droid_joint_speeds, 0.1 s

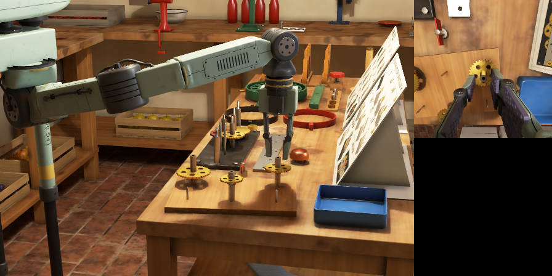R joints 15 104 -84 68 -79 101 -55, 803 215 105, 0 0 -100, 94 34 0, 28. Torso joints 589. Base. Camera 1512 -1152 603, -53 80 -29, 84 55 -1

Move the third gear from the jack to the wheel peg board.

[-0.06, 0.17, 0.13, 0.22, 0.17, 0.13, 0.34, 0.77, -0.001, 0.000, 0.000, 0.00]
